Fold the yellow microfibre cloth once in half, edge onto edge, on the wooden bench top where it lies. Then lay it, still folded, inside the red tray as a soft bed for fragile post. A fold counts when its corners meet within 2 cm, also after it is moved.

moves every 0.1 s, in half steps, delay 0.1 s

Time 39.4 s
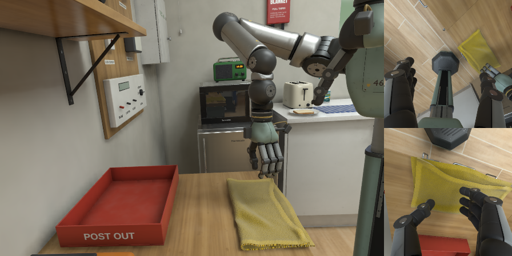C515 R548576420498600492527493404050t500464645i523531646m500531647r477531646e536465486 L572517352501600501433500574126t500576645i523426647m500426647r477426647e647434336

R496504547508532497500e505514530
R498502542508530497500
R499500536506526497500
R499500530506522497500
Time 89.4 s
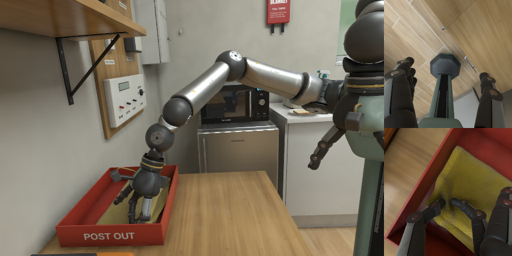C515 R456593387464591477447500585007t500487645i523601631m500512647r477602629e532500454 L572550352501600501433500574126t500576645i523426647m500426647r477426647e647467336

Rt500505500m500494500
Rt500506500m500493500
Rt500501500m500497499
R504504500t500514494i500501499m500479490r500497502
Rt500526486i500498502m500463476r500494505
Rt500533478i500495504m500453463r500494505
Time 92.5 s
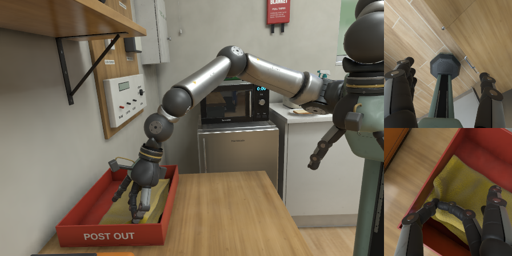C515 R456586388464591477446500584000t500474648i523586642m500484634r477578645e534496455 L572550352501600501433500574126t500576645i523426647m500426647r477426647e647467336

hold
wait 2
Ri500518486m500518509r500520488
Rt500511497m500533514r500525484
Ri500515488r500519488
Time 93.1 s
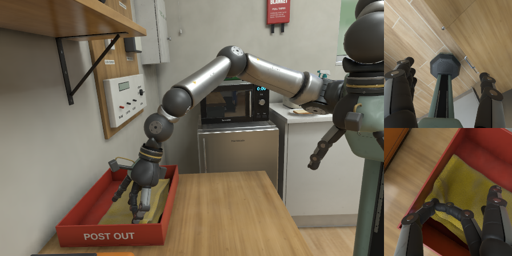C515 R456586388464591477446500584000t500473648i523588640m500483633r477580644e534496455 L572550352501600501433500574126t500576645i523426647m500426647r477426647e647467336

Ri500506495r500511492
hold
hold
hold
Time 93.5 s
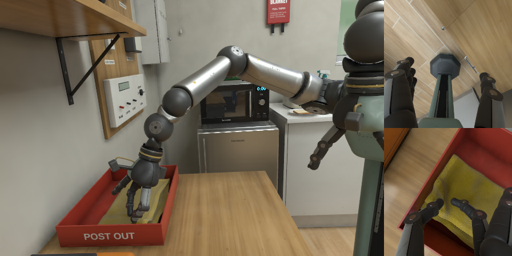C515 R456586388464591477446500584013t500483645i523603629m500514646r477602630e534496455 L572550352501600501433500574126t500576645i523426647m500426647r477426647e647467336

hold
R504500496t500497500m500504500
R505504491500502500500t500494500m500506500
R505508491
R506510495t500496500
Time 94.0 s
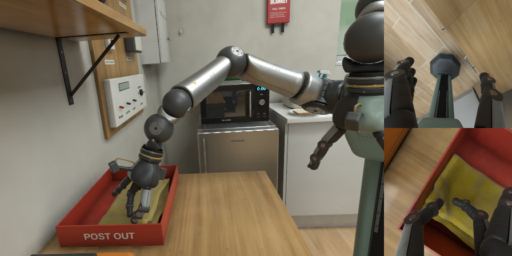C515 R456587387464591478446500584018t500481645i523602629m500517647r477602629e534496454 L572550352501600501433500574126t500576645i523426647m500426647r477426647e647467336

R504510498
R504510500
R504510500
R504510500
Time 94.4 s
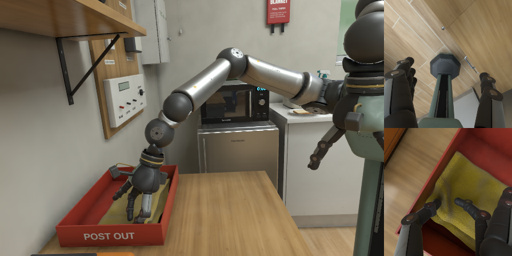C515 R456589386464591478447500585025t500478645i523602629m500521647r477602629e533497453 L572550352501600501433500574126t500576645i523426647m500426647r477426647e647467336

R504506500
hold
hold
hold
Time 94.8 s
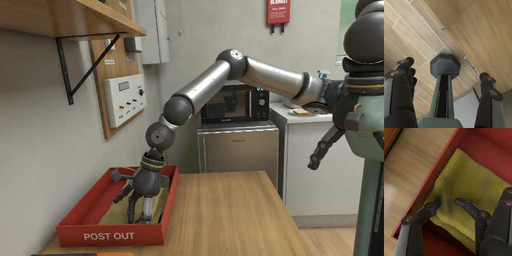C515 R456591386464591478447500585025t500477645i523602629m500521647r477602629e533498453 L572550352501600501433500574126t500576645i523426647m500426647r477426647e647467336

Rt500501500m500499500
Rt500504500m500496500
Rt500505500m500495500
Rt500505500m500495500
Rt500505500m500495500
Rt500505500m500495500
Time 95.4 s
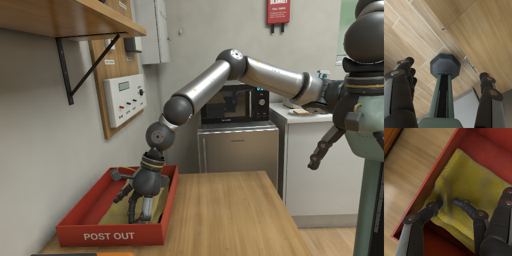C515 R456591386464591478447500585016t500482645i523602629m500516647r477602629e533498453 L572550352501600501433500574126t500576645i523426647m500426647r477426647e647467336

Rt500505500m500495500
Rt500505500m500495500
Rt500505500m500495500
Rt500505500m500494500
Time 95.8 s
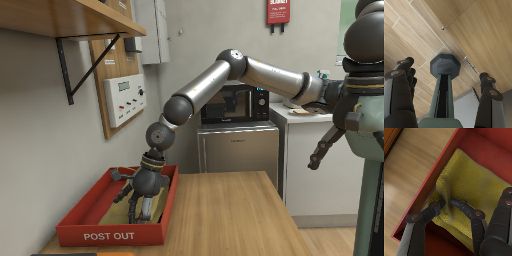C515 R456591386464591478447500585005t500487645i523602629m500511647r477602629e533498453 L572550352501600501433500574126t500576645i523426647m500426647r477426647e647467336

Rt500506500m500494500
Rt500506499m500493499
Rt500507499m500492499
Rt500512495i500499500m500483492r500499501
Rt500523488i500497503m500466479r500497503
Rt500534479i500494505m500453463r500494505
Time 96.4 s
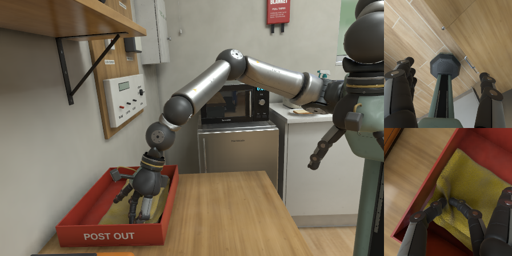C515 R456591386464591478447500585002t500489646i523601631m500509649r477602630e533498453 L572550352501600501433500574126t500576645i523426647m500426647r477426647e647467336

Rt500534478i500493505m500452462r500492506
Ri500493505m500453462r500493505
Ri500493505r500494505
Ri500493504r500493504
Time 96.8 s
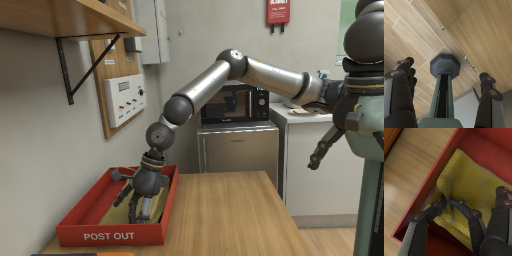C515 R456591386464591478447500585001t500490646i523593637m500509648r477594636e533498453 L572550352501600501433500574126t500576645i523426647m500426647r477426647e647467336

Ri500493504r500493504
Ri500493504r500493504
R502492502i500493504r500493504
R502484502i500493504r500493504
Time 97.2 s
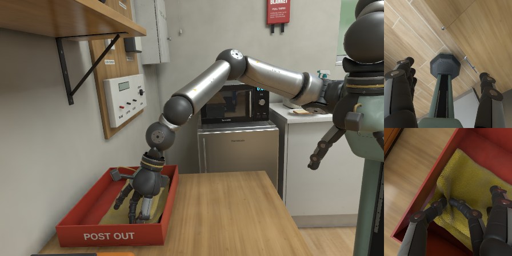C515 R456591386464591478447500585001t500490646i523585642m500509648r477587641e533498453 L572550352501600501433500574126t500576645i523426647m500426647r477426647e647467336

R502478502r500493503
R502478502r500495502
R502476502
R502476502498498498500r500498501
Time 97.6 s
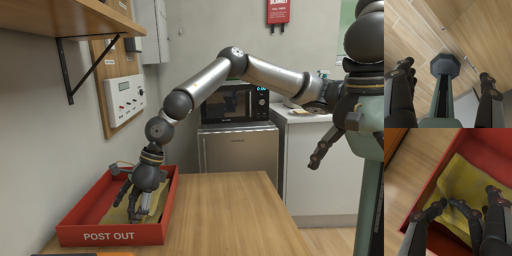C515 R456587386464591478447500585001t500490646i523579645m500509648r477579644e534497454 L572550352501600501433500574126t500576645i523426647m500426647r477426647e647467336

R504484502
R502494502500500500500
hold
hold
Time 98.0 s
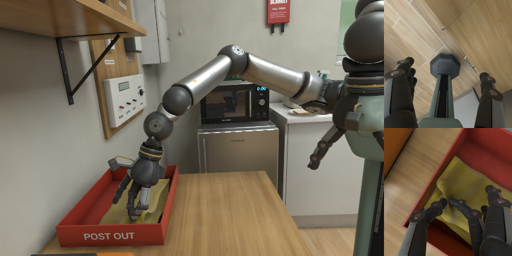C515 R456585387465591477446501584001t500490646i523579645m500509648r477577645e534495454 L572550352501600501433500574126t500576645i523426647m500426647r477426647e647467336

R510496499
R518496500
R520498502
R518498500500500502500
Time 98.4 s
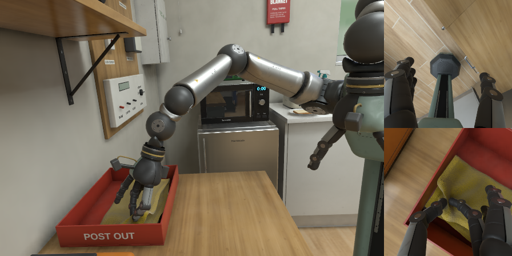C515 R458585387465591477446501584001t500490646i523579645m500509648r477577645e535494455 L572550352501600501433500574126t500576645i523426647m500426647r477426647e647467336

R518498500502500502500
R518498500e498504502
hold
hold
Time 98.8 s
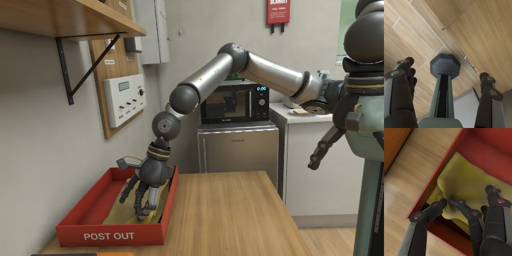C515 R461585387464591478446500584001t500490646i523579645m500509648r477577645e535494457 L572550352501600501433500574126t500576645i523426647m500426647r477426647e647467336

hold
hold
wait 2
R504492504487496493500
R503484506477490486500
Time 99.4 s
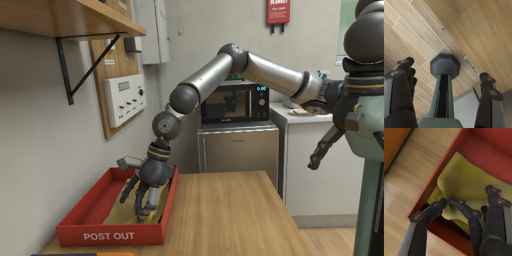C515 R461585386465591476446501584001t500490646i523579645m500509648r477577645e535494457 L572550352501600501433500574126t500576645i523426647m500426647r477426647e647467336

R501482510472486482500
R501482508474486484500
R502488504485492491500
R504494498494496497500
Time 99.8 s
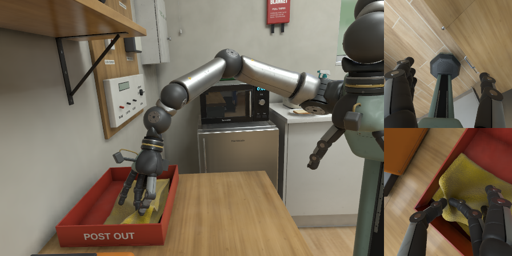C515 R461582388478588457440523577001t500490646i523579645m500508648r477577645e533497469 L572550352501600500433500574126t500576645i523426647m500426647r477426647e647467336

hold
hold
hold
R502506498502500502500
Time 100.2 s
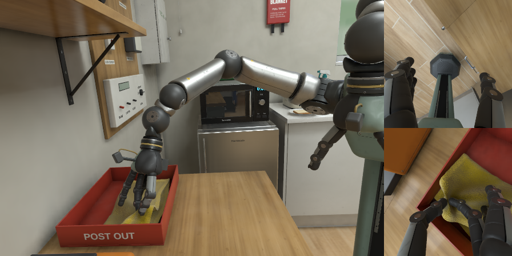C515 R461581388480587456439524576001t500490646i523579645m500508648r477577645e533498470 L572550352501600501433500574126t500576645i523426647m500426647r477426647e647467336

R503516492504502504500
R505520489509504505500
R505518489513508509500
R505518493519510512500
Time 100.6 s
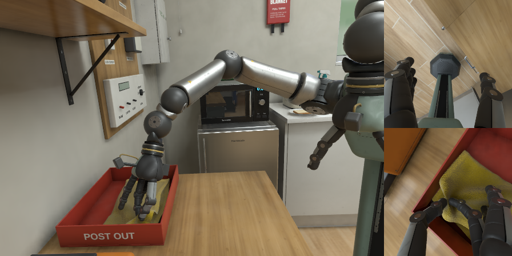C515 R461585386476589461440519578001t500490646i523579645m500509648r477577645e533498467 L572550352501600501433500574126t500576645i523426647m500426647r477426647e647467336

R504516496521510514500
R504508498515508509500
hold
hold
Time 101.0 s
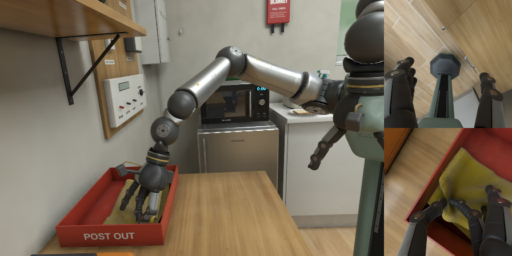C515 R461589385467591473445505583001t500490646i523579645m500509648r477577645e534496458 L572550352501600501433500574126t500576645i523426647m500426647r477426647e647467336

R502498502
hold
hold
R500498504502500502500
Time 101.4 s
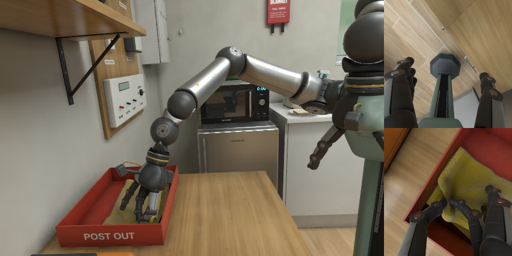C515 R461589386467591473445505583001t500490646i523579645m500509648r477577645e534496458 L572550352501600501433500574126t500576645i523426647m500426647r477426647e647467336

R497500512504502504500
R495500514504502504500
R495500512504502504500
R495500512504502504500
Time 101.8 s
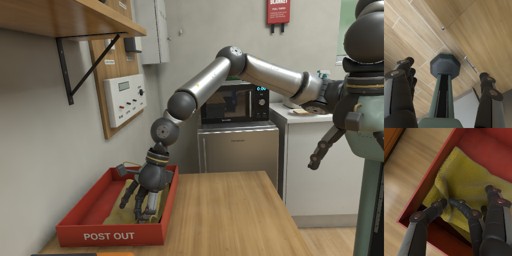C515 R460589388465591476446501584001t500490646i523579645m500509648r477577645e534496458 L572550352501600501433500574126t500576645i523426647m500426647r477426647e647467336

R497502512504502504500
R501500508
R502498504
hold
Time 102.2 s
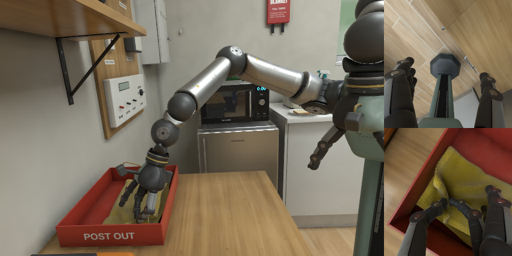C515 R459590390463591479447499585001t500490646i523579645m500509648r477577645e534496458 L572550352501600501433500574126t500576645i523426647m500426647r477426647e647467336

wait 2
R504498498
R505498493
R507496491
R509496489
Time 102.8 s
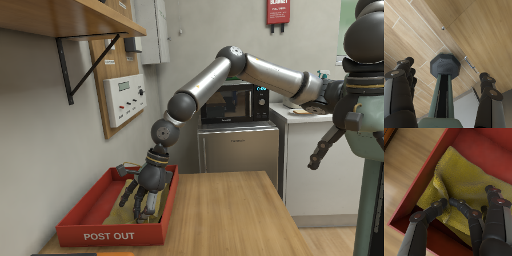C515 R459590390463591479447499585001t500490646i523579645m500509648r477577645e534496457 L572550352501600501433500574126t500576645i523426647m500426647r477426647e647467336

R509498489
R507498491e495510492
R507498491
R507498491
